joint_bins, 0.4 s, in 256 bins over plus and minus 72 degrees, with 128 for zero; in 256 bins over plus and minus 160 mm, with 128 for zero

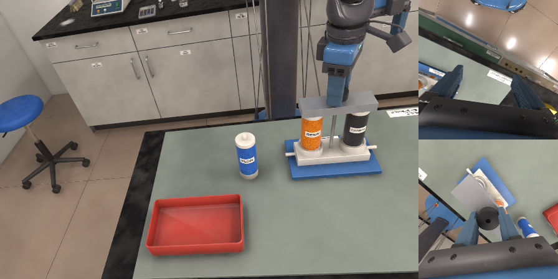R joints 0 46 54 0 -100 136, 687 -218 202, 0 0 -100, 69 -72 0, 39. L joints -27 26 89 0 -115 27, 520 -13 196, 0 0 -100, 0 100 0, 94. Torso joints 816. Camera 1149 -540 594, -74 7 -67, 24 96 -17

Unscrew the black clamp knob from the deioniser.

128 128 128 128 128 58 0 128 128 128 128 128 128 255 128
